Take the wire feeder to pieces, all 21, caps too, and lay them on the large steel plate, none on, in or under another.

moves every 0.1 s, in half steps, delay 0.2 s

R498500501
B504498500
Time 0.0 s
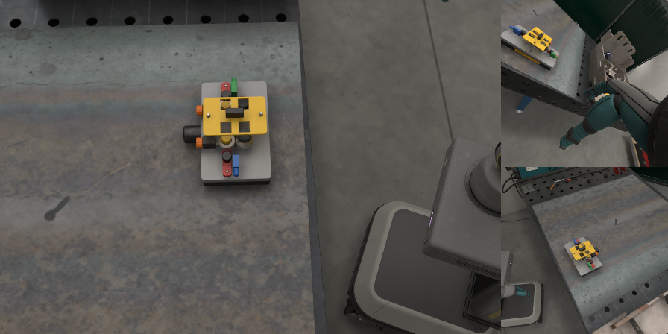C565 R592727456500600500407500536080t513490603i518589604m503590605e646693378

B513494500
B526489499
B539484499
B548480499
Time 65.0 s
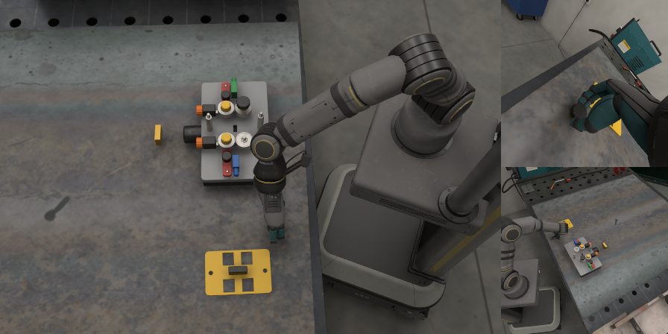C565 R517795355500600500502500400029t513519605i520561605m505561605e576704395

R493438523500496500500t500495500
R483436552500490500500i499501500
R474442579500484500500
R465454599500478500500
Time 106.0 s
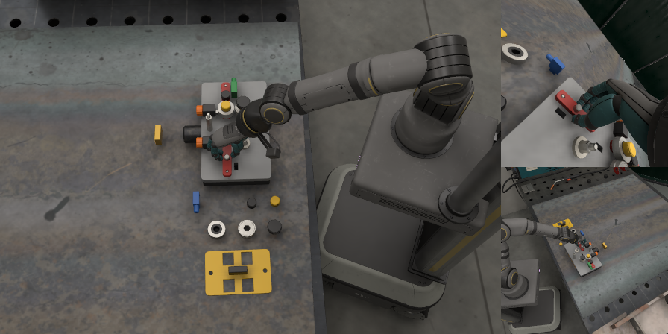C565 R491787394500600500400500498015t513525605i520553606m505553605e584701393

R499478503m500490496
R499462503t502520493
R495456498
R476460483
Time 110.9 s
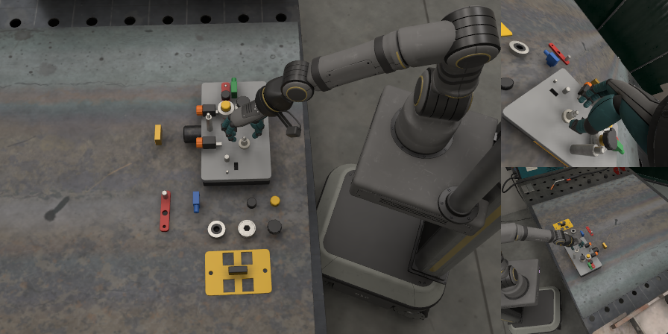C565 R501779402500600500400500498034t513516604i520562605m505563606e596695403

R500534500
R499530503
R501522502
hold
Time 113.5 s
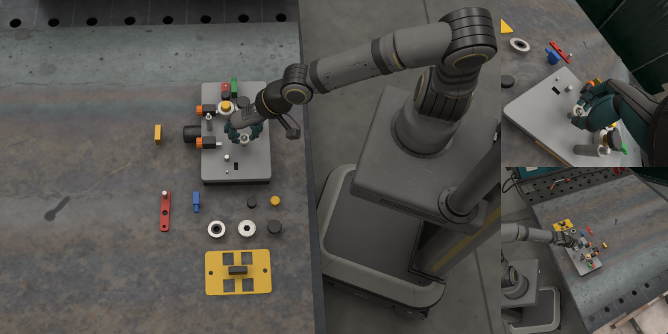C565 R501781402500600500400500498019t513523604i520554605m504553605e595695403

R476488436
R469514413
R467538403
R468550405
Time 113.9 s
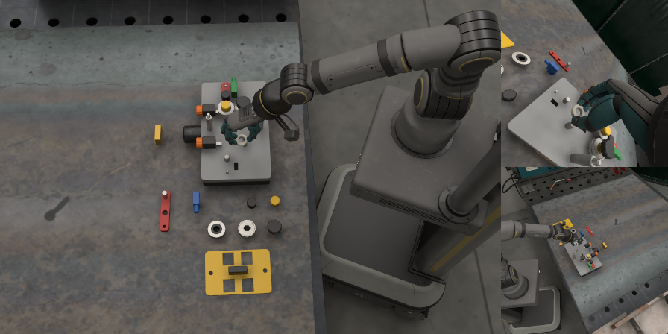C565 R499775396500600500400500498018t513523604i520554605m504553605e596696399

R473558415
R477560429
R482560449
R487558464e476534463
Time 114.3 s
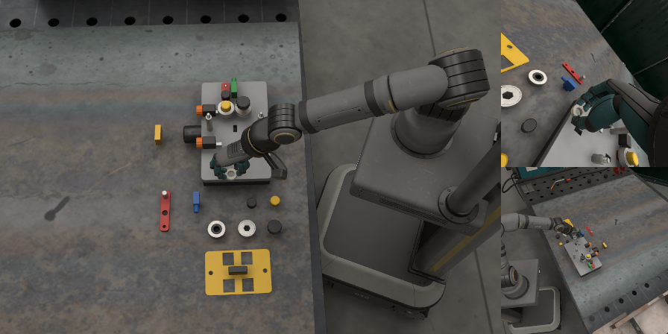C565 R493783378500600500400500498018t513523604i520554605m504553605e590702386

R493552481e479526475
R496544491e481518484
R499534498e484510494
R501524502e488506499
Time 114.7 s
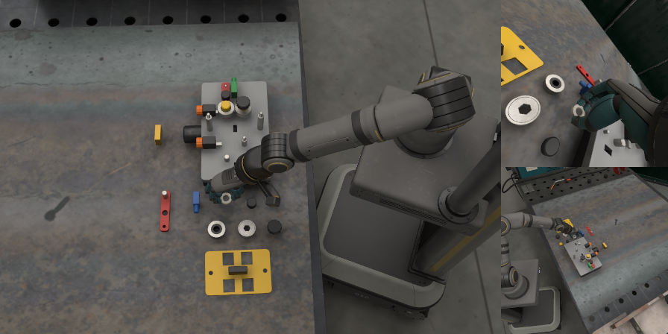C565 R490794370500600500400500498018t513523604i520554605m504553605e585709378

R501514502e494504501
Re496502502
hold
hold
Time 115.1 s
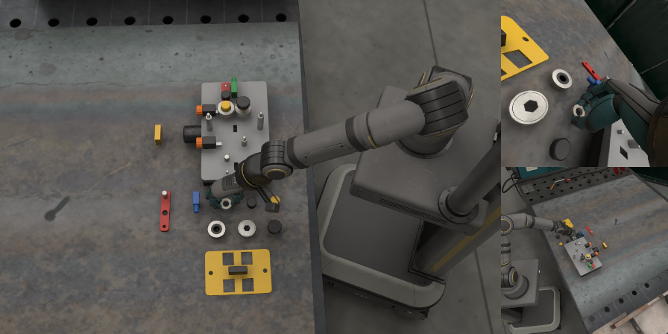C565 R490799370500600500400500498018t513523604i520554605m504553605e583710378

Rt500512497i499494498m500495498
R499502503t500504499i500498499m500498499
Rt500499500i500501500m500501500
R499500503t500499500i500501500m500501500
Rt500498500i500502500m500502500
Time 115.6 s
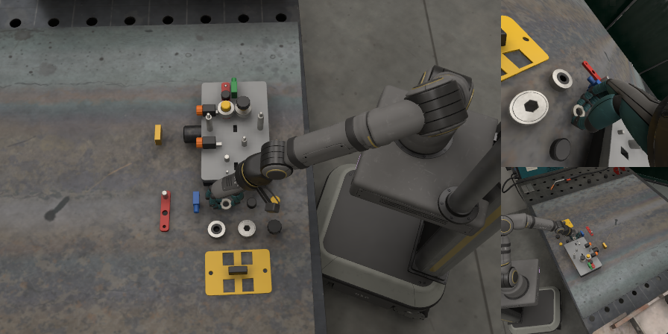C565 R490799370500600500400500498020t512522604i520555605m504554605e582710378

R501496502t500497500i500502500m500503500
R501482502t500494500i500506500m500508500
R498464505t500488500i500511500m500513500
R493442519t500487500i500514500m501515500
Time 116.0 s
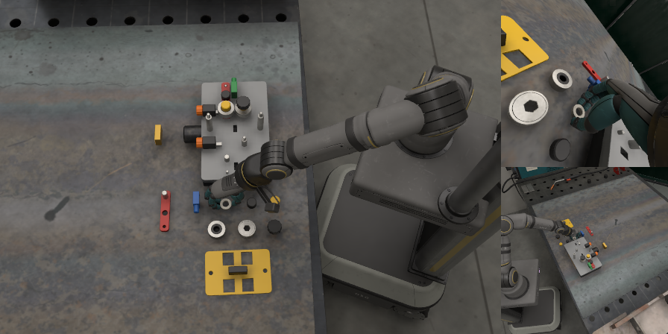C565 R490799370500600500400500498025t512520604i520557605m504557605e582710378

R488428539t500491500m501510500
R480420565
R472422584
R468434595
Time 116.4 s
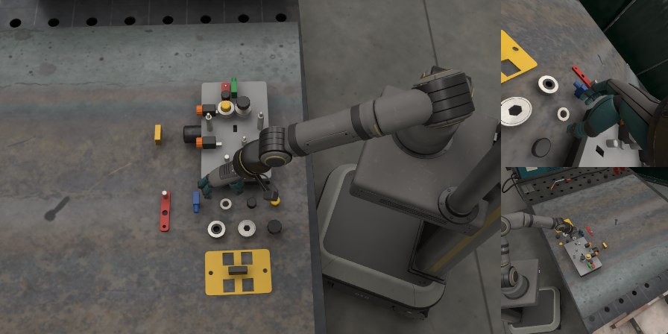C565 R489788374500600500400500498051t512507604i520571605m505571605e585707380

R468446595
R471462587
R474474579
R479494563
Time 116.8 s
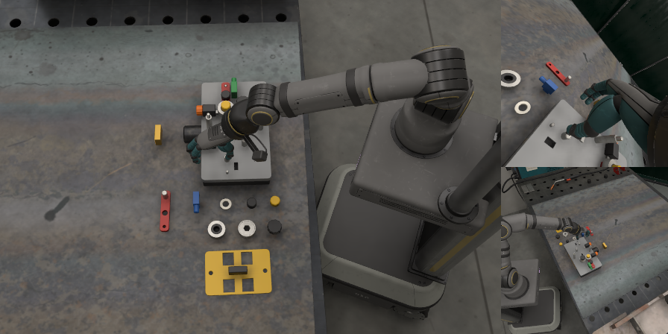C565 R483777390500600500400500498052t512507604i520572605m505572605e583703389

R485508547
R491510528
hold
hold
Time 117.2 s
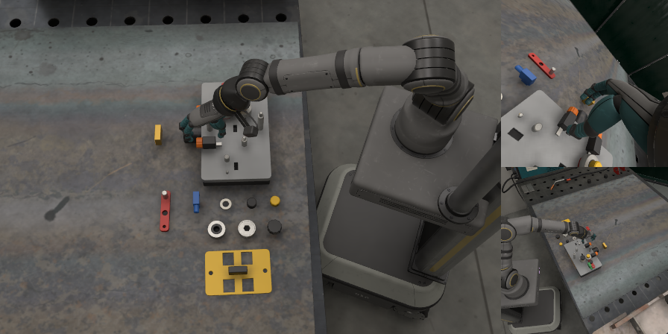C565 R480776401500600500400500498052t512507604i520572605m505572605e579703394

hold
R501514502
R501528502
R501538502
R499536503
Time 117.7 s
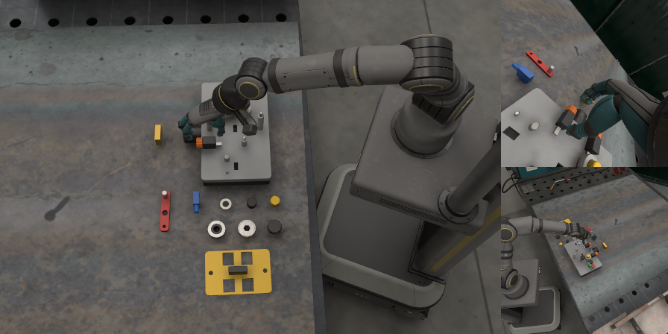C565 R479777402500600500400500498052t512507604i520572605m505572605e578703395

R500530500
R499522503
R501512502
hold
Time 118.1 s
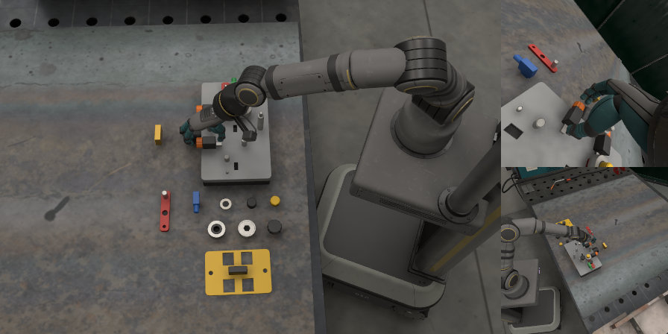C565 R479783402500600500400500498052t512507604i520572605m505572605e576704395

hold
hold
Rt500507500i500495500m500495500
hold
Ri500495500m500495500
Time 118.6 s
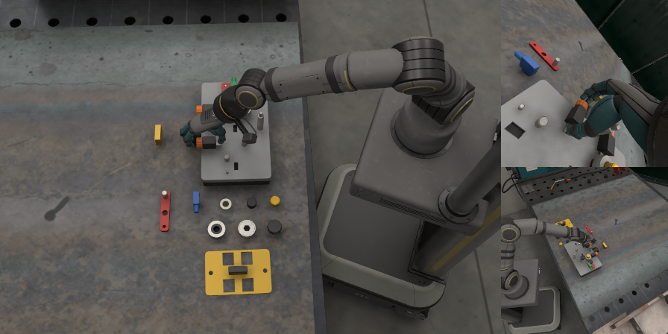C565 R479785402500600500400500498052t512507604i520572605m505572605e576705395

Rt500505500i500495500m500495500
Rt500499500i500495500m500495500
Rt501500500i499500500m500499500
Rt501508499i499498500m500497499
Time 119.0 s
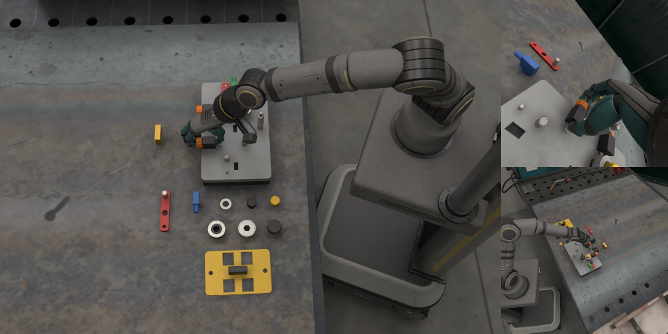C565 R479785402500600500400500498042t512512604i520567605m505567605e576705395

R501500502t501517497i499495499m500495498
Rt501521496i499491499m500492498
Rt501519497
R499494503t501519497i500490499m500490498
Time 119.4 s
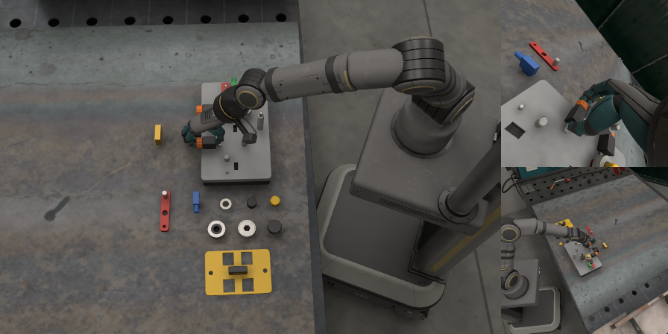C565 R479785402500600500400500498040t513513604i520566605m505566605e576705395

R499484503t501519496
R498470501e508498489
R495458498e509498487
R475464490e492510484
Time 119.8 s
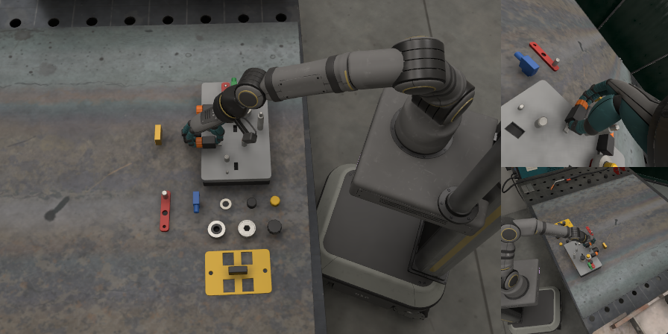C565 R479784402500600500400500498039t513514604i520565605m506565605e576704395

R447486477
R425510467
R417528462
R426540466
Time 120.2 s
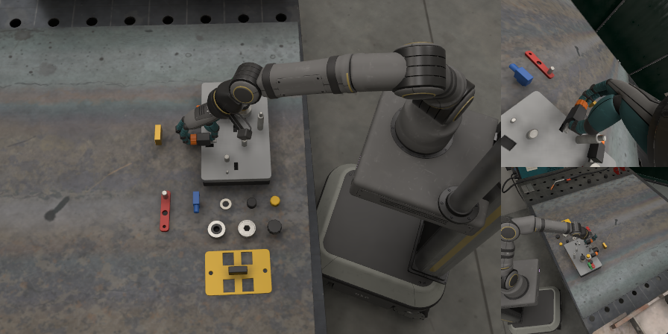C565 R475778400500600500400500498038t512514604i521565605m506565605e574706392

R439546474
R458548482
R478546491
R492540497
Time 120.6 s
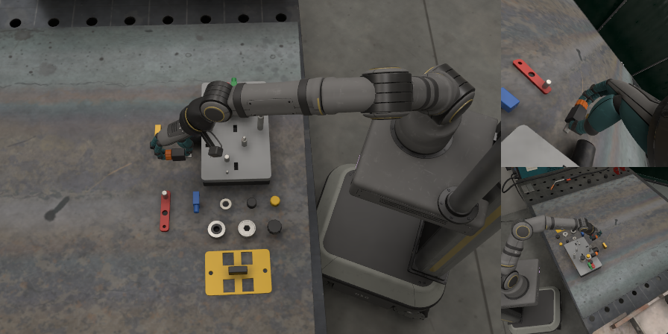C565 R461785393501600500400501498038t512514604i521565605m506565605e563718388

R498530501
R501520502
hold
hold
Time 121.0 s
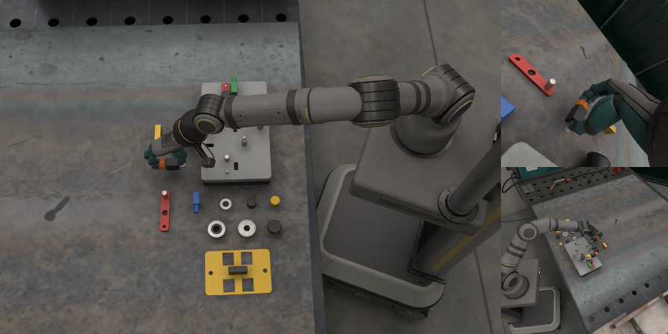C565 R458793392500600500400500498038t512514604i521565605m506565605e559722388

R501502502t501515498i499493499m499492498
Rt500505500i500497500m500497500
Rt500499500i500501500m500501500
R502500504t500499500i500502500
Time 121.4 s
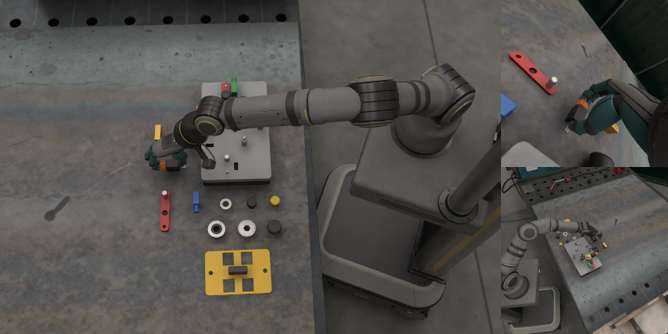C565 R458794392500600500400500498039t512514604i520565605m506565605e559722388

Rt500499500i500502500m500502500
R501496502t500498500i500502500m500502500
R501482502t500494500i500505500m500506500
R501464502500502500500i500505500
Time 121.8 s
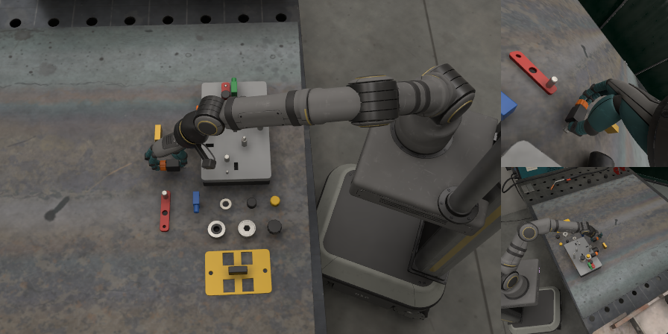C565 R459794392500600500400500498043t512512605i521567606m506567606e559722388

R505442506500510500500m500504500
R512428512500520500500t500499500m499501500
R527430520500544500500i499500500
R541442531500564500500e543500442
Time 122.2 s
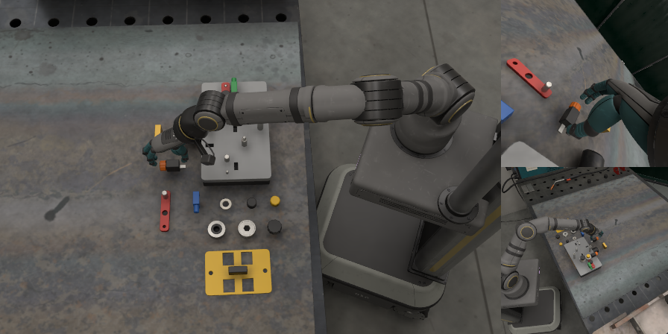C565 R459787392500600500400500502053t512506605i521572606m506573605e560721388

R549454538502580499500
R552462539502584499500
R552466539502586499500
R552472539500586500500
